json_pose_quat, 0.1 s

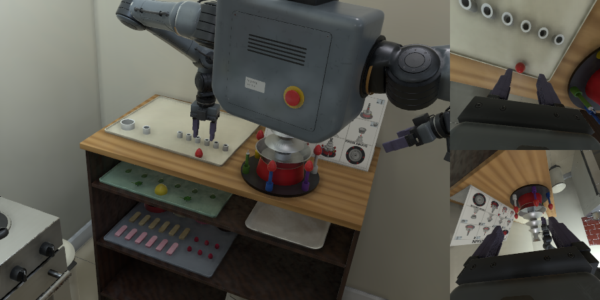R 376 -182 269, 7 76 -64, -100 9 0, 94. L 290 449 94, 0 0 -100, 32 -95 0, 52. Base. Camera -896 -429 861, 73 48 -49, 58 -81 7
{"right": {"position": [0.376, -0.182, 0.269], "rotation": [0.313, -0.613, 0.668, 0.284], "gripper": 0.094}, "left": {"position": [0.290, 0.449, 0.094], "rotation": [0.001, -0.986, -0.165, 0.001], "gripper": 0.052}, "base": [0.000, 0.000, 0.000]}

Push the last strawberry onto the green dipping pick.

{"left": {"position": [0.280, 0.458, 0.069], "rotation": [0.001, -0.992, -0.130, 0.001]}}
